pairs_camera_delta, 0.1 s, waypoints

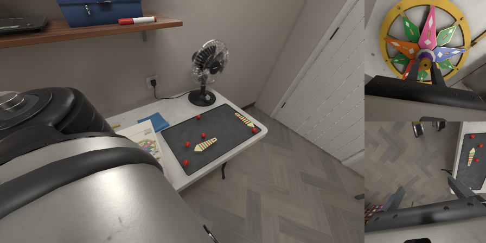R 338 51 134, 0 70 72, -66 -54 52, 110. L -537 97 617, 1 70 71, 86 36 -36, 28. Base. Head 49 46. Camera 1333, 0 -70 -72

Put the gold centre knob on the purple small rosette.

R: position x=+0 y=+0 z=+0 | L: position x=+1 y=+0 z=+1 rotation rx=+0.0 ry=+7.1 rz=+7.3 grip=-27 | base forward=-1 left=+0 turn_left=+0.0 | head pan=-0.1 tilt=+0.0
